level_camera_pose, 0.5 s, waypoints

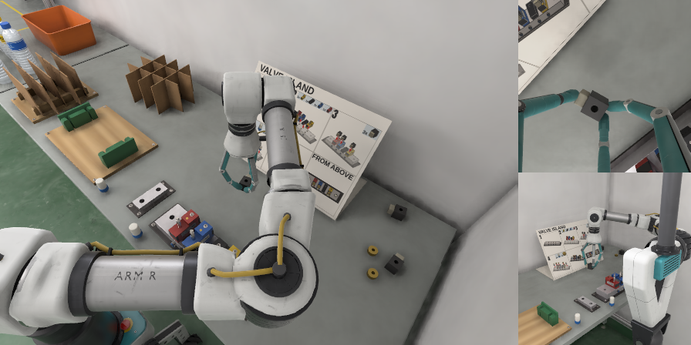R -27 616 493, 0 100 0, -42 0 -91, 32, tips 0 -48 200, 9 4 200, -9 4 200. Base. Camera 696, 2 75 66, 100 -2 0
R493654373500600500458500409032t500500500i500500500m500500500 B500500500

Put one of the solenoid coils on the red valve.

R487644369500600500519501402018t500512499i495491497m506492497
